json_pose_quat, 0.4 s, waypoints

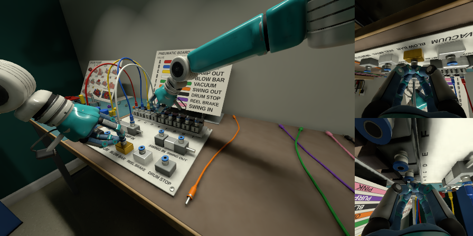R 633 85 71, 42 51 -75, -21 86 46, 5, tips 0 -6 122, 1 0 120, 0 12 121, -14 0 122. L 443 167 59, 44 -50 -75, 19 87 -46, 5, tips 0 5 122, 2 0 120, 0 -13 121, -14 0 122. Base. Head 0 25. Camera 166 0 249, 91 0 -42, 0 -100 0
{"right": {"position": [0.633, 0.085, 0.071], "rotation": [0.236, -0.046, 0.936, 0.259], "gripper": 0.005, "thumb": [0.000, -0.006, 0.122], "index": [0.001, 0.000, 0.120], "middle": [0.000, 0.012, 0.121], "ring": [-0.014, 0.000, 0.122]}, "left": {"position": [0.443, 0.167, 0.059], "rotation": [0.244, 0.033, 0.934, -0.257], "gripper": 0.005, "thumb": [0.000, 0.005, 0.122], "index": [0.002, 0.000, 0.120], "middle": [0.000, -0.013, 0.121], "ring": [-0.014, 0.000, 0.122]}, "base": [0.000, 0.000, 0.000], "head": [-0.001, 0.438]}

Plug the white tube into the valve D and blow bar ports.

{"right": {"position": [0.633, 0.084, 0.069], "rotation": [0.230, -0.046, 0.939, 0.252], "gripper": 0.000, "thumb": [0.000, 0.022, 0.098], "index": [-0.032, 0.000, 0.083], "middle": [0.000, -0.022, 0.089], "ring": [0.022, 0.000, 0.089]}, "left": {"position": [0.444, 0.168, 0.055], "rotation": [0.234, 0.031, 0.939, -0.251], "gripper": 0.000, "thumb": [0.000, -0.021, 0.098], "index": [-0.032, 0.000, 0.084], "middle": [0.000, 0.023, 0.089], "ring": [0.023, 0.000, 0.088]}}
